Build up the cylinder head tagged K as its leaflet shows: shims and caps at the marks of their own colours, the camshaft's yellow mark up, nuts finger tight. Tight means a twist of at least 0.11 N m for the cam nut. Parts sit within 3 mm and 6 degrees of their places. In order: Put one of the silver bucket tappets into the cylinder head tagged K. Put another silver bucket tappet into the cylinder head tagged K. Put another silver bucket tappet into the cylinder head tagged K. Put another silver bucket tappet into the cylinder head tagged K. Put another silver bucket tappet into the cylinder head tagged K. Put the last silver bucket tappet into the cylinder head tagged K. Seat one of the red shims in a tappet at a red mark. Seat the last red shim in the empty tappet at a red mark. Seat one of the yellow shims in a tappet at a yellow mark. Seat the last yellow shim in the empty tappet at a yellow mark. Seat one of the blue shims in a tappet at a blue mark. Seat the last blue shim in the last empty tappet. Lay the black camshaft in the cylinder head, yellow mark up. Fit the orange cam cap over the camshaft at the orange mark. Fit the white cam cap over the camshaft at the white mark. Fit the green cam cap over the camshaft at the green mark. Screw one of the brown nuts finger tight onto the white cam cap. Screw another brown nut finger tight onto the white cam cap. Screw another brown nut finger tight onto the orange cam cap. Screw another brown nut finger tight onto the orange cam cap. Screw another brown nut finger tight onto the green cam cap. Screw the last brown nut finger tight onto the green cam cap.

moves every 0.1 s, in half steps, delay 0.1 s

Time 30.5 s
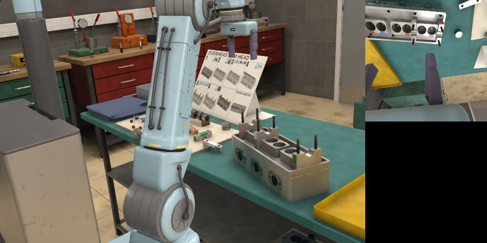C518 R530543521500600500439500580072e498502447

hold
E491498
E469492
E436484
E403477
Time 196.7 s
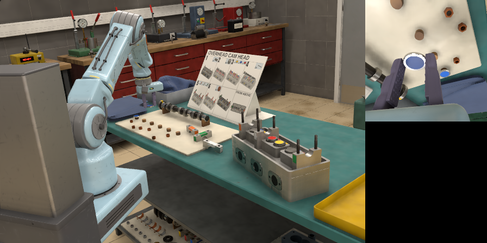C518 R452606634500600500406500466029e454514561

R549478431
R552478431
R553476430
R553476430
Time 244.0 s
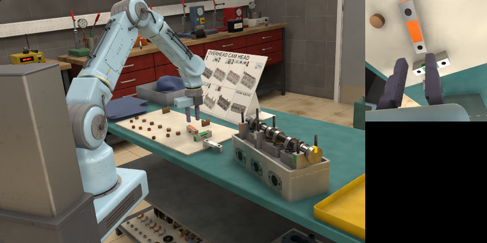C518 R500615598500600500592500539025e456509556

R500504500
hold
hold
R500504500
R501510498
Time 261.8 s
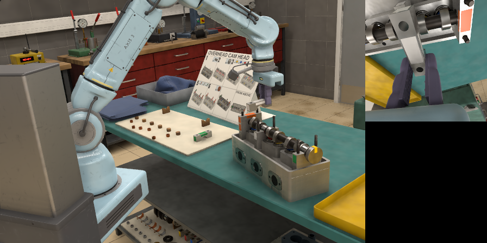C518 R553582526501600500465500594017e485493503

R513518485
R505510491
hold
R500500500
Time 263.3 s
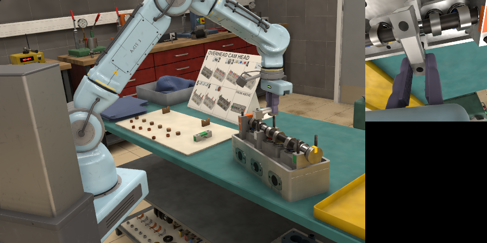C518 R556586523494600498466500594017e490497503

R498508499499500502500
R498510499
R500510500
R500510500
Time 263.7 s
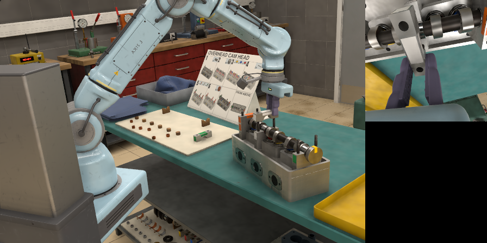C518 R556588523493600498465500594017e491498503

R500510500
R500510500
R500510500
R500510500
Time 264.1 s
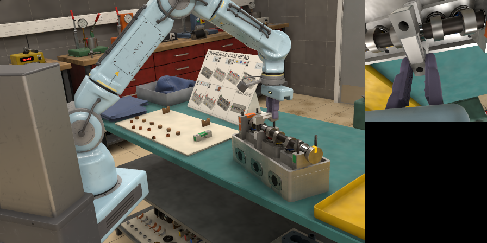C518 R556591523493600498466500594017e492499504

R500510500
R500510500e505502494
R499510502
R500510500
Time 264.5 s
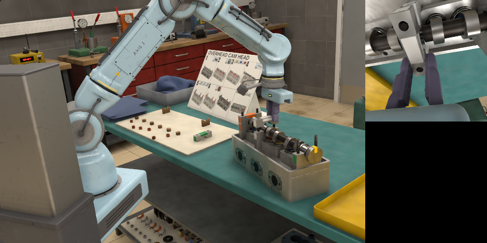C518 R556593523493600498466500594017e493499503

R499510502
R500510500
R500508500
R500508500
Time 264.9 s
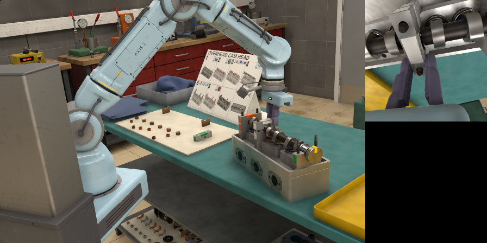C518 R556595523493600498466500594017e493500503

R500508500
R500506500
hold
R500500500
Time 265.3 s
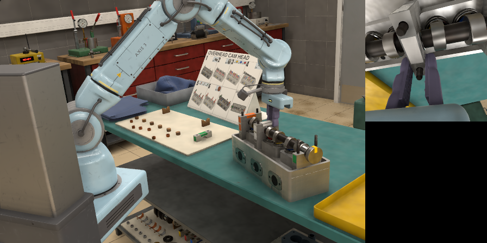C518 R556596523493600498466500594017e494501503

hold
hold
R500500500500500500514
R500500500500500500505
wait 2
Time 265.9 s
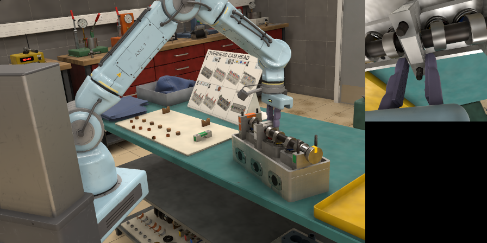C518 R556596523493600498466500594024e494501503

hold
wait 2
R499500502
hold
hold
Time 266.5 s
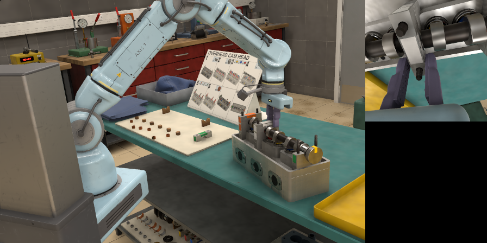C518 R555596523493600498466500594023e494501504

hold
R500488500
R500472500
R499454502
R496444505501504498500
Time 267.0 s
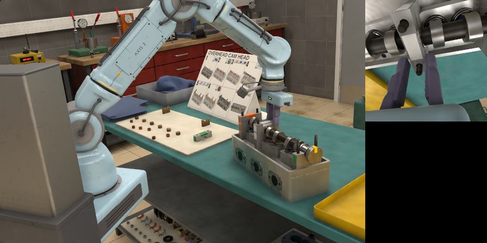C518 R555592523493600498466500594023e492499503

R490444515501516496500
R482452524502528494500
R479460532501536493500
R476466532501538493503
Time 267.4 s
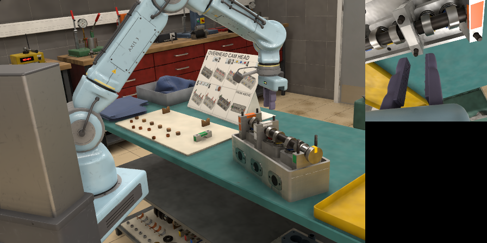C518 R553581527497600500480500598023e484493505

R476478529501536496500
R476486526500538497500
R477492525501538498500
R476494526500538500500
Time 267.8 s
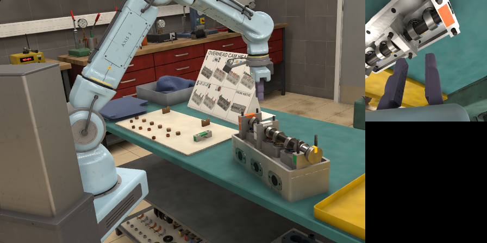C518 R547576533500600500509500600026e478489509

R474496525500538500500
R474500528500538500500
R474502528500538500500
R474504525500538500500
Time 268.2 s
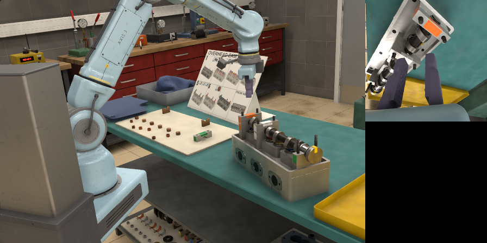C518 R542576539501600500537500593026e473488513

R473504527500538500500
R476502526500538500500
R477502525502538501500
R475502524502538501500
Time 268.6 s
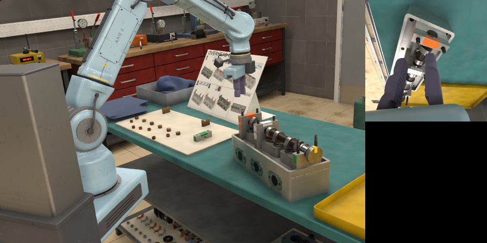C518 R536577545501600500562500578026e469487517

R475504524500538500500
R475506524500536500500
R475508524500538500500
R477508525500538500500
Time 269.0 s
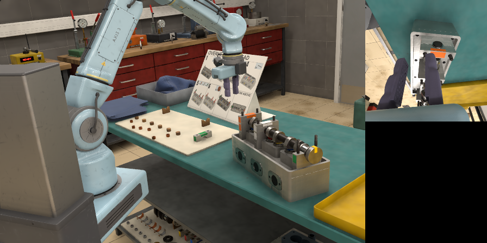C518 R531578550500600501582499558026e465487521

R477510525500538500500
R475510524500538500500
R472512524500538500500e487502515
R473516527500538500500
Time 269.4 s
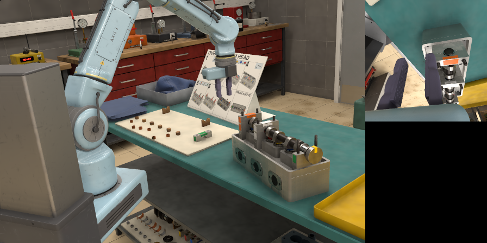C518 R525580555501600500595499531026e462487525

R473520527502538501500
R471522528500538500500
R473524527500538500500
R473524527500538500500
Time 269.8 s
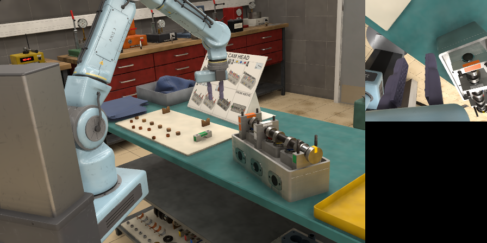C518 R519584562501600500600499503026e458489531

R474526525500538500500
R473528527500538500500
R474528525502538501500
R471530525502538501500
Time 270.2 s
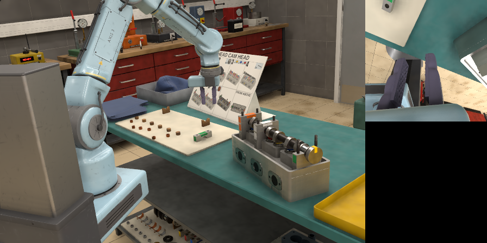C518 R514590567500600500596500474026e455492537

R472530524500538500500
R474530525500536500500
R478530523500536500500
R479534522500538500500
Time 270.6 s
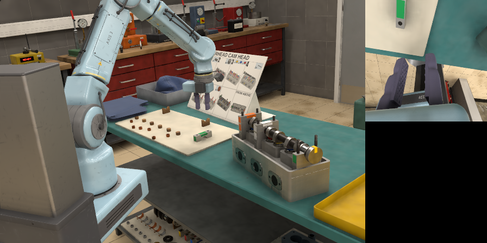C518 R508597573500600500585500447026e451495544

R479542522500536500500
R479550522500534500500
R483556517500526500500
R487560513500520500500
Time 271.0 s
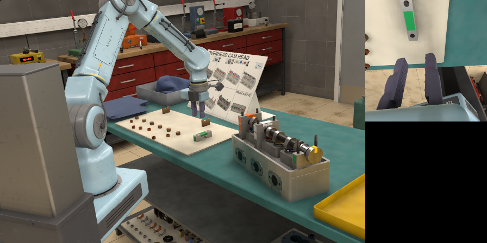C518 R504605577500600500570500428026e448500550

R492552509500514500500e511528522
R495536506501508498500
R499516502501504498500
hold
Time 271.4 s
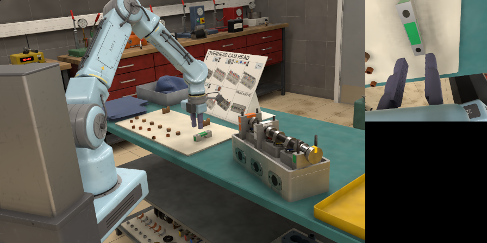C518 R502616579500600500561500421026e450507556

hold
hold
R500506500
R499512502
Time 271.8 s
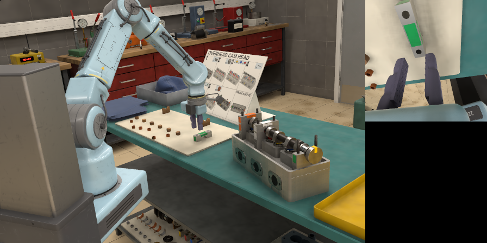C518 R502617579501600500561500421026e450507556

R499520502
R499526502502500501500
R499528502
R500526500
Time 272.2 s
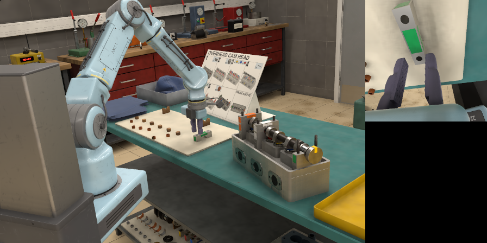C518 R502622580500600501561501420026e452510558

R499522502
R500514503
R499506502
hold
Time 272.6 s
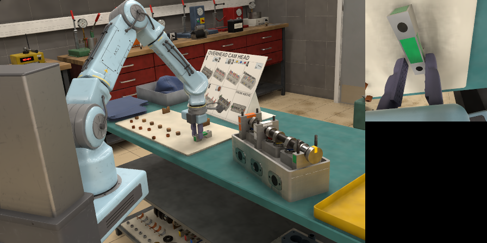C518 R502625580500600501561501421026e453512559

hold
R499500502499500502474
hold
hold
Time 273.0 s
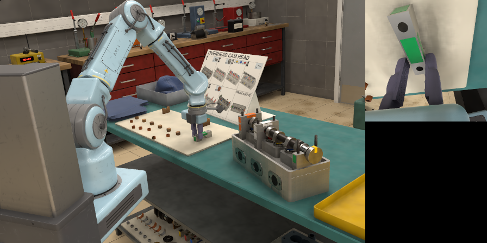C518 R501625580499600500561501420018e453512559

hold
hold
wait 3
R501492498
R501480498
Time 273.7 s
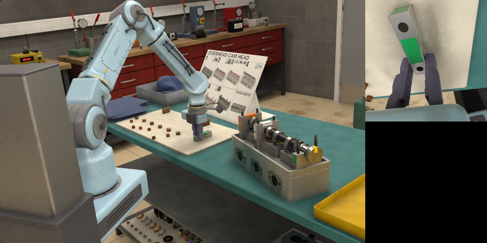C518 R501624580499600500561501421017e453512559

R500466500
R500456500
R502442494
R506432489500502500500
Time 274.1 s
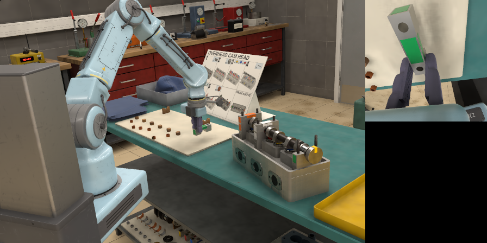C518 R502615579499600500561501421017e449506556

R510422482500504500500
R513420475500504500500
R519416471500506500500
R520418470500506500500
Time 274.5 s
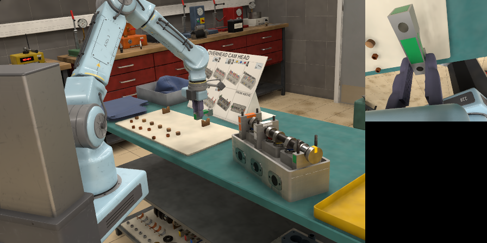C518 R504598574499600501558501419017e446497548

R524422465498506499500e496462455
R527428455498506499500
R533438444500508500500
R537452437500508500500
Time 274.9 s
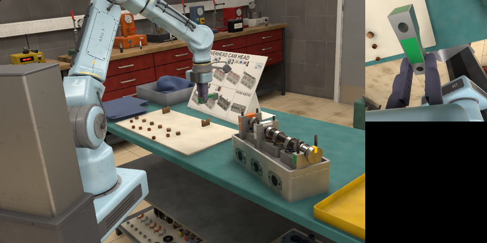C518 R510582565500600500554500416017e446489538

R540466429500506500500
R543478426500506500500
R545488423500506500500
R545494420500506500500
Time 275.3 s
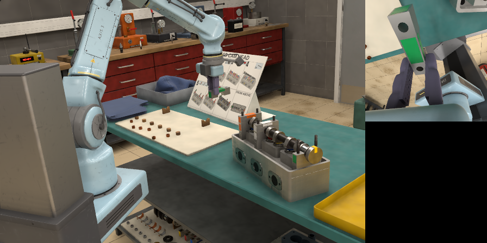C518 R519577549500600501550501413017e450486531

R544498422500506500500
R545498420500506500500
R544500422498506499500
R546500419498506499500
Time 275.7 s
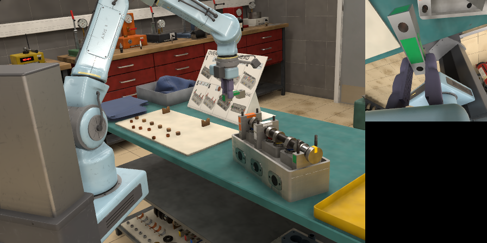C518 R529576531500600500546500411017e458486526

R545502420500506500500
R545502420500506500500
R544500422500504500500
R545500420500504500500
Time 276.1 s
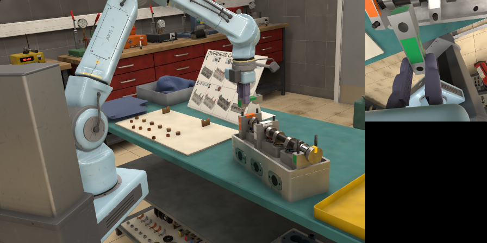C518 R539577514500600500543500409017e467488521

R544502422500506500500
R547502422500506500500e548514467
R547500422500506500500
R544500422498506499500
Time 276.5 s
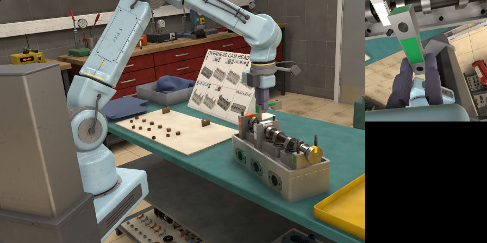C518 R549577497499600501538501408017e477491514

R544504422498506499500
R544508422500506500500
R539514428
R533520439
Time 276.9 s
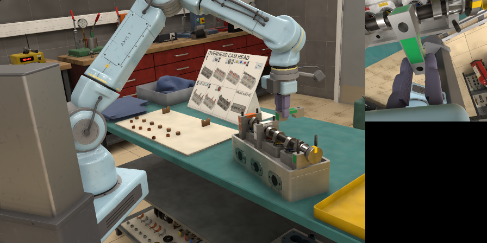C518 R558579480499600500535500406017e488497507

R525522451
R520522460
R514516473
R510512482
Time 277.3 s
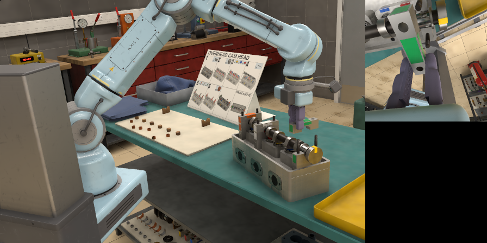C518 R563583471500600500535500406017e494501503

R505508491
hold
R500498500
hold
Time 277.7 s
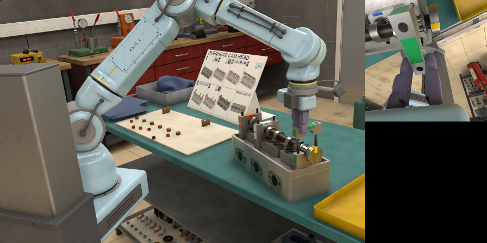C518 R563584470500600500535500406017e495502502

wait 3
R502502501
R502504501
R500506503500500497500
R500508503
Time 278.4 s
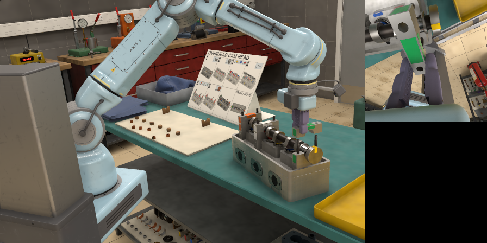C518 R563584470500600500535500406017e495502502

R502508501
R502510501
R500510500
R500510500
